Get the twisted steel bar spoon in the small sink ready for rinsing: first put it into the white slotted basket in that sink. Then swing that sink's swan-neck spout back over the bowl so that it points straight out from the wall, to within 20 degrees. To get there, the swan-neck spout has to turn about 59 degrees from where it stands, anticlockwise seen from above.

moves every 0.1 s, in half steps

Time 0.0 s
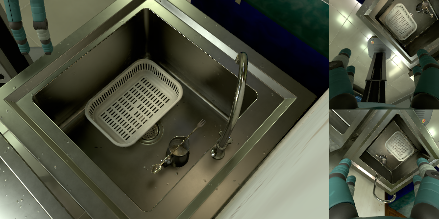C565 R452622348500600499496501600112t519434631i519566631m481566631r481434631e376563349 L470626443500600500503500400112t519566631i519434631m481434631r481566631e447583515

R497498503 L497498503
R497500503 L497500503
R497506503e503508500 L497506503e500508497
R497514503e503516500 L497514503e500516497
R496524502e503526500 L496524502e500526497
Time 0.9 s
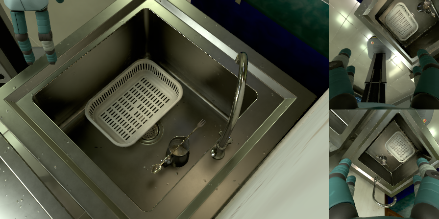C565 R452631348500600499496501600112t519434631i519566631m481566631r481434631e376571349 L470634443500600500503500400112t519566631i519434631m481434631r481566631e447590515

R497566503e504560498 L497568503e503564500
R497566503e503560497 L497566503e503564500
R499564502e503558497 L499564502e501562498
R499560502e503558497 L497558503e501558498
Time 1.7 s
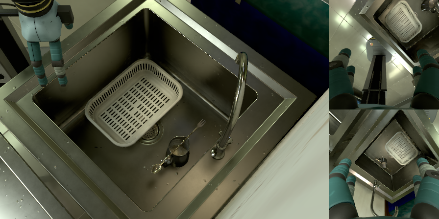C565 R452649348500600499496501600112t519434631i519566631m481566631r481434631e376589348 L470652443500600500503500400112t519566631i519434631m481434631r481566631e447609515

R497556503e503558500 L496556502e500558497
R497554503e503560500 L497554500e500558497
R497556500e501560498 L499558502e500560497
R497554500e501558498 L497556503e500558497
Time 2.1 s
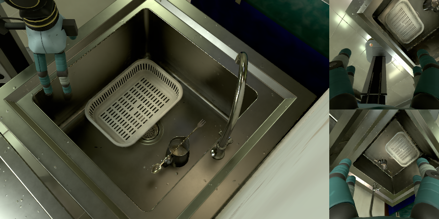C565 R452659348500600499496501600112t519434631i519566631m481566631r481434631e376598348 L470662443500600500503500400112t519566631i519434631m481434631r481566631e447618515

R499554502e503558500 L497556503e501558498
R497556503e503558500 L497558503e500558500
R497556503e503558500 L497556503e500558497
R497556503e501558498 L497556503e500558497
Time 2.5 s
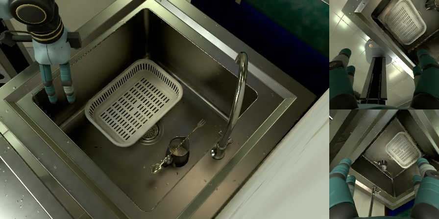C565 R452668348500600499496501600112t519434631i519566631m481566631r481434631e376607348 L470672443500600500503500400112t519566631i519434631m481434631r481566631e447627515

R497558503e501558498 L497556503e501558498
R497556503e501558498 L499556502e501558498
R497554500e503556500 L499556502e500558497
R497554500e503558500 L499556502e500558497
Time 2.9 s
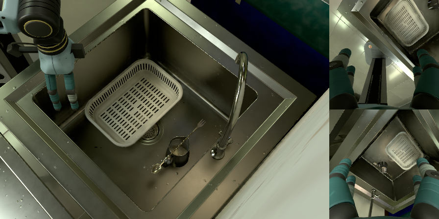C565 R452677348500600499496501600112t519434631i519566631m481566631r481434631e376616348 L470681443500600500503500400112t519566631i519434631m481434631r481566631e447636515

R497554500e503558500 L496554502e500558497
R497556503e503558500 L496556502e500558497
R497556503e503558500 L496556502e501558498
R497556503e503558500 L497558503e501558498
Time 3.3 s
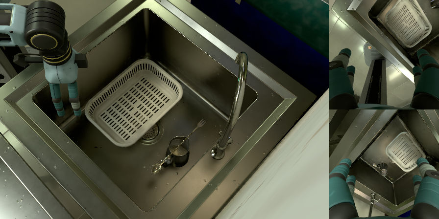C565 R452686348500600499496501600112t519434631i519566631m481566631r481434631e376625348 L470690443500600500503500400112t519566631i519434631m481434631r481566631e447645515

R497556503e501558498 L499556502e501558498
R499554502e501558498 L499554502e500556497
R499554502e501558498 L499554502e500556497
R499554502e503558500 L497554503e498556499
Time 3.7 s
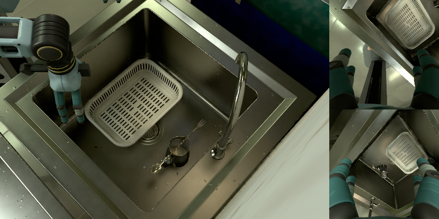C565 R452695348500600499496501600112t519434631i519566631m481566631r481434631e376634348 L470698443500600500503500400112t519566631i519434631m481434631r481566631e447654515

R497556503e503558500 L497556503e500558500
R497554503e503558500 L497556503e501558498
R496556502e501558498 L499558502e501560498
R497554500e501556498 L499556502e500558497
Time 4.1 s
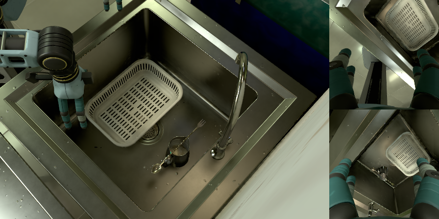C565 R452703348500600499496501600112t519434631i519566631m481566631r481434631e376643348 L470706443500600500503500400112t519566631i519434631m481434631r481566631e447663515

R497550500e502556501 L497550500e500554497
R499542502e502554501 L496542502e498552496
R497532503e502544501 L496532502e498542496
R497522503e502532501 L497524503e500530497
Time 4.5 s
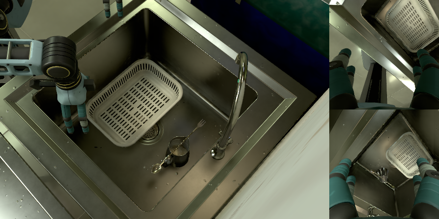C565 R452711348500600499496501600112t519434631i519566631m481566631r481434631e376651349 L470714443500600500503500400112t519566631i519434631m481434631r481566631e447671515

R497512503
hold
R499502502 L499502502
hold
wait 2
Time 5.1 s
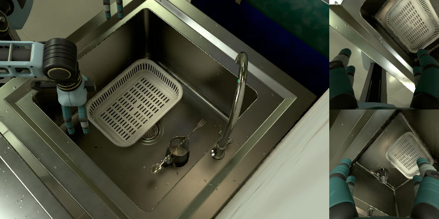C565 R452712348500600499496501600112t519434631i519566631m481566631r481434631e376653349 L470715443500600500503500400112t519566631i519434631m481434631r481566631e447673515

hold
R498502496501500498500
R497506485504500495500e493524484
R498516470509502492500e487546469
R500528456514500489500e484572453
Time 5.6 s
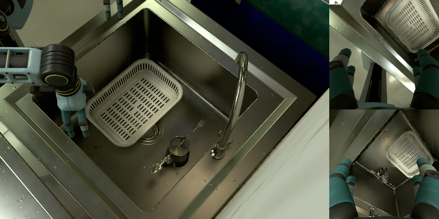C565 R452713346502600501496499600112t519434631i519566631m481566631r481434631e375656347 L470716443500600500503500400112t519566631i519434631m481434631r481566631e447673515

R508544449519498487500e489594444
R520562454519494487500e504616439
R537576468519488487500e524634439
R559588488516478490500e551640446
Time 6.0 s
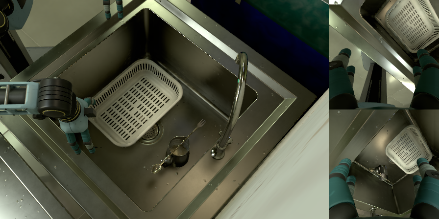C565 R456723338510599514493487599112t519434631i519566631m481566631r481434631e374673338 L470715443500600500503500400112t519566631i519434631m481434631r481566631e447673515

R583588516510468490500e581638458
R605580542502458491500e612620473
R623560564492452491500
R632536582481446492500e649564511 Le500502497
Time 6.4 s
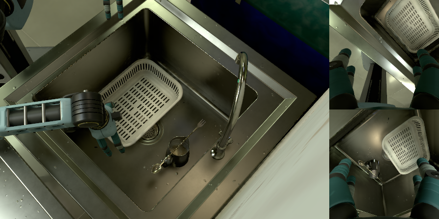C565 R472735343510598518471486594112t519434631i519566631m481566631r481434631e388692332 L470716443500600500503500400112t519566631i519434631m481434631r481566631e447673515

R633508590471444492500e653532527 Le500500497
R627478591459446490500e646500542
R616454582453450488500e632472551
R596440568450458488500e609460550
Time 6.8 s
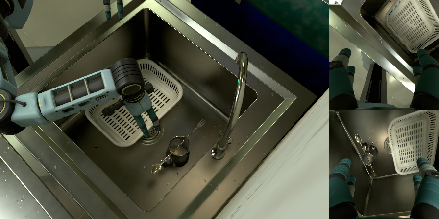C565 R492733356511599502444504583112t519434631i519566631m481566631r481434631e411696337 L470716443500600500503500400112t519566631i519434631m481434631r481566631e447673515

R578436553456468487500e587454548
R556442538462478490500e562456541
R537456525474486491500e537466528
R518474512484492495500
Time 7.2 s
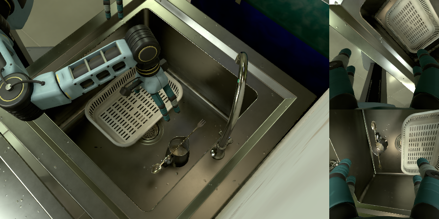C565 R501726361516598486435521573112t519434631i519566631m481566631r481434631e423689343 L470716443500600500503500400112t519566631i519434631m481434631r481566631e447673515

hold
hold
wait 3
R497498503
R496496505
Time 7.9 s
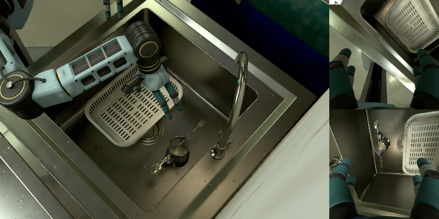C565 R503724361517597483434524571112t519434631i519566631m481566631r481434631e424688344 L470716443500600500503500400112t519566631i519434631m481434631r481566631e447673515

hold
hold
hold
hold
R497500500t500503501i500495502m500495502r500505502
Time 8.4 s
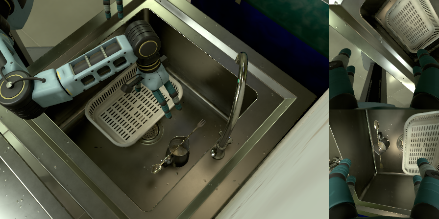C565 R502724362517597483434524571112t519434631i519566631m481566631r481434631e424688344 L470716443500600500503500400112t519566631i519434631m481434631r481566631e447673515

R498504499t500512504i500482505m500482505r500518505
R500508500t500505500i500496500m500496500r500504500
R503514500i500499498m500499498r500501498
R504518498t500498498i500504497m500504497r500496497
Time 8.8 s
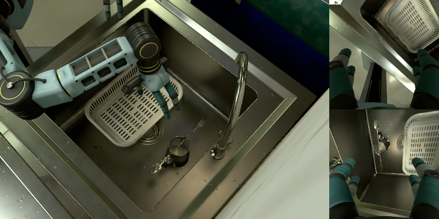C565 R503726361517597483434524571102t519440632i519559632m481559632r481441632e424688344 L470716443500600500503500400112t519566631i519434631m481434631r481566631e447673515

R505520497t500502499i500500498m500500498r500500498
R509524495498498499500i500497499m500497499r500503499
R514528493t500509500i500491500m500491500r500509500
R516534493t500506501i500490502m500490502r500510502
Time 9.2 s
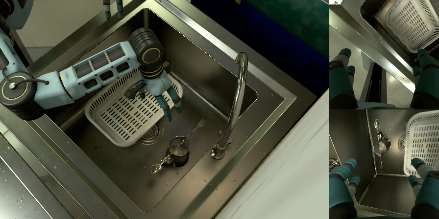C565 R505730360517597483434525571093t519446632i519555631m481555631r481445631e424689344 L470716443500600500503500400112t519566631i519434631m481434631r481566631e447673515

R516536493t500515502i500476502m500476502r500524502
R515538491501498498500t500503499i500497499m500497499r500503499
R515542491t500506498i500500498m500500498r500500498
R514544493498498499500t500499498i500502498m500502498r500498498
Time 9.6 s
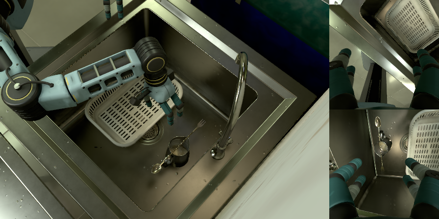C565 R507735359518597483433524570076t519453632i519545632m481545632r481455632e425691344 L470716443500600500503500400112t519566631i519434631m481434631r481566631e447673515

R514546496498498499500t500503499i500498499m500498499r500502499
R514550496498498499500t500505500i500496500m500496500r500504500
R515552494498498499500t500506500i500495500m500495500r500505500
R516554493t500506500i500495500m500495500r500505500
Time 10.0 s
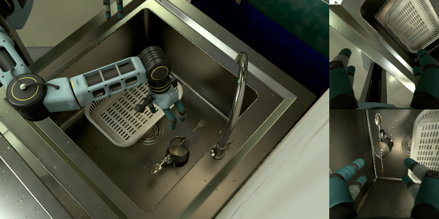C565 R510743358518597483433525570069t519458631i519543631m481543631r481457631e427693345 L470716443500600500503500400112t519566631i519434631m481434631r481566631e447673515

R518554491498496499500t500505500i500495500m500495500r500505500
R516556493t500505500i500495500m500495500r500505500
R515556491t500505500i500495500m500495500r500505500
R514552493t500505500i500495500m500495500r500505500
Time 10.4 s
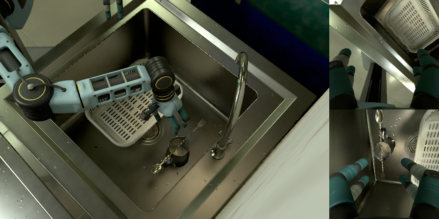C565 R513754356518597482432525568056t519465631i519537631m481537631r481463631e429696347 L470716443500600500503500400112t519566631i519434631m481434631r481566631e447673515

R515548491498498499500t500505500i500495500m500495500r500505500
R515546491t500505500i500495500m500495500r500505500
R513546490500498497500t500505500i500490500m500490500r500510500
R510546488500498497500t500505500i500495500m500495500r500505500
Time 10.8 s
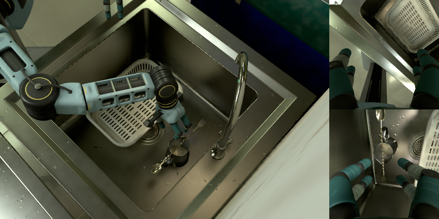C565 R516761354519597482431526568043t519471631i519530631m481530631r481470631e431699348 L470716443500600500503500400112t519566631i519434631m481434631r481566631e447673515

R509544489t500505500i500490500m500490500r500510500
R506542489498498499500t500505500i500495500m500495500r500505500
R505542491498498499500t500505500i500495500m500495500r500505500
R506540492t500505500i500495500m500495500r500505500
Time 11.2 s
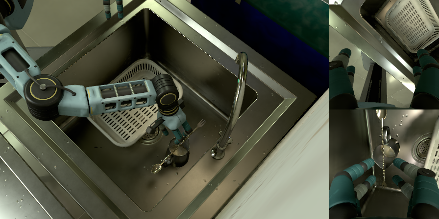C565 R517769352519597482430526567031t519476631i519523631m481523631r481477631e432701349 L470716443500600500503500400112t519566631i519434631m481434631r481566631e447673515

R505538494498498499500t500504500i500495500m500495500r500505500
R507534495t500504500i500495500m500495500r500505500
R507528495498498499500t500504500i500495500m500495500r500505500
R505524497t500504500i500495500m500495500r500505500
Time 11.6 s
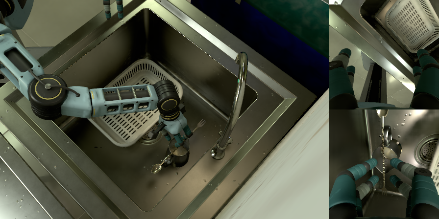C565 R518774351519596482430527566020t519481631i519518631m481518631r481482631e433704351 L470716443500600500503500400112t519566631i519434631m481434631r481566631e447673515

R504522498i500498499m500498499r500502499
R503518500t500508497i500487495m500487495r500513495
R503514500t500502500i500499500m500499500r500501500
R501510498500498500500t500506498i500489496m500489496r500511496
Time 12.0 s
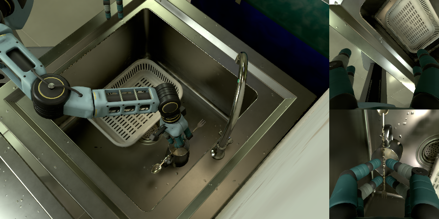C565 R519777351520596482430527566008t519487630i519511629m481511629r481489629e434705352 L470716443500600500503500400112t519566631i519434631m481434631r481566631e447673515

R500506500t500497502i500504502m500504502r500496502
Rt500498502i500504502m500504502r500496502
Rt500497502
hold
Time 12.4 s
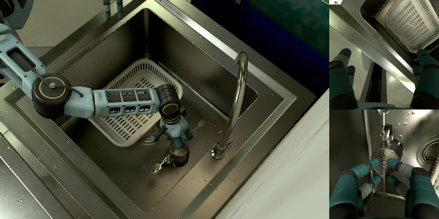C565 R519778351520596482429527565013t519485632i519514631m481514631r481486631e435706353 L470716443500600500503500400112t519566631i519434631m481434631r481566631e447673515

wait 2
R499498502
R500500500502500501500
R501506498503500503500
R503510497506502505500
R504512495505502507500
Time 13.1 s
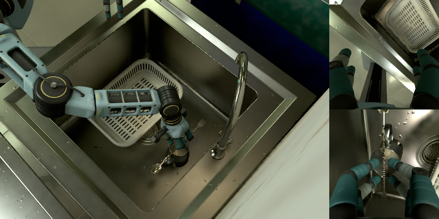C565 R520779350518597484429525566014t519485632i519515631m481515631r481485631e436706354 L470716443500600500503500400112t519566631i519434631m481434631r481566631e447673515

R503512497505502507500
R503512497503500505500
R503512497505500504500
R504510495505500504500
